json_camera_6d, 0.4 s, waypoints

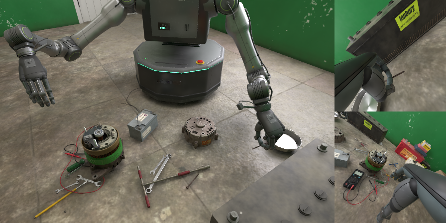R -508 -76 878, 4 79 62, 51 52 -69, 114, tips 18 -13 147, 25 124 148, 5 125 149, -15 125 145, -33 123 122. L 414 150 894, 2 79 62, -43 -55 72, 0, tips 21 -48 128, 23 -63 130, 8 -53 77, -12 -50 68, -26 -49 62. Camera 761, -3 -79 -62
{"right": {"position": [-0.508, -0.076, 0.878], "rotation": [0.861, -0.338, 0.380, 0.507, 0.519, -0.688], "gripper": 0.114, "thumb": [0.018, -0.013, 0.147], "index": [0.025, 0.124, 0.148], "middle": [0.005, 0.125, 0.149], "ring": [-0.015, 0.125, 0.145], "little": [-0.033, 0.123, 0.122]}, "left": {"position": [0.414, 0.150, 0.894], "rotation": [-0.902, 0.284, -0.325, -0.431, -0.549, 0.716], "gripper": 0.000, "thumb": [0.021, -0.048, 0.128], "index": [0.023, -0.063, 0.130], "middle": [0.008, -0.053, 0.077], "ring": [-0.012, -0.050, 0.068], "little": [-0.026, -0.049, 0.062]}}

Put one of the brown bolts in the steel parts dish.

{"right": {"position": [-0.508, -0.076, 0.878], "rotation": [0.861, -0.339, 0.380, 0.508, 0.519, -0.688], "gripper": 0.114, "thumb": [0.018, -0.013, 0.147], "index": [0.025, 0.124, 0.148], "middle": [0.005, 0.125, 0.149], "ring": [-0.015, 0.125, 0.145], "little": [-0.033, 0.123, 0.122]}, "left": {"position": [0.547, 0.116, 0.953], "rotation": [-0.860, 0.331, -0.387, -0.509, -0.520, 0.686], "gripper": 0.000, "thumb": [0.022, -0.051, 0.126], "index": [0.023, -0.060, 0.129], "middle": [0.008, -0.053, 0.077], "ring": [-0.012, -0.049, 0.069], "little": [-0.025, -0.049, 0.062]}}
